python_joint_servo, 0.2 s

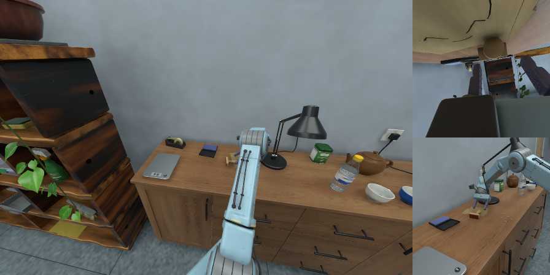R joints 59 56 -13 69 20 107 13, 429 -481 871, 52 56 -65, -72 69 1, 63. Torso joints 432. Base. Camera 9 127 1443, 65 -55 -52, -64 -77 0
arm.servo_j([1.025, 0.975, -0.235, 1.198, 0.355, 1.872, 0.220])
arm.gripper.move(0.063)
torso.move(0.432)
base.move(0.000, 0.000, 0.000)

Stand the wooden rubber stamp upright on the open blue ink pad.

arm.servo_j([1.024, 0.997, -0.238, 1.228, 0.390, 1.826, 0.206])
arm.gripper.move(0.052)
